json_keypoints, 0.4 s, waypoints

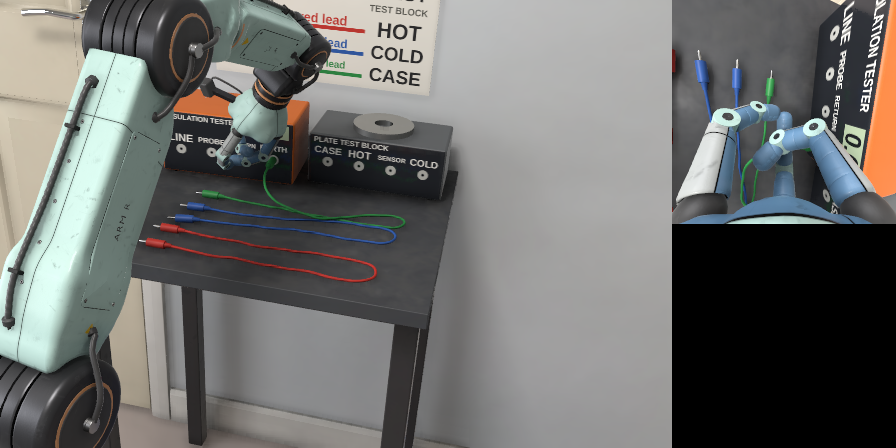R 554 155 872, 9 50 -86, 99 -9 5, 7, tips 0 -14 141, -18 -10 95, 1 0 140. Camera -393 -497 1366, 80 38 -47, 46 -89 6
{"arm": {"points": [542.5, 94.8, 975.4, 540.0, 156.4, 871.6, 567.1, 154.0, 873.0], "thumb": [0.0, -13.6, 141.5], "index": [-17.8, -10.1, 95.0], "middle": [0.8, 0.3, 140.3]}}

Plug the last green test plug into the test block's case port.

{"arm": {"points": [555.2, 123.2, 933.5, 534.4, 181.6, 829.9, 560.0, 188.1, 831.8], "thumb": [0.0, -12.3, 140.8], "index": [-17.8, -10.0, 95.6], "middle": [-0.9, 0.1, 141.2]}}
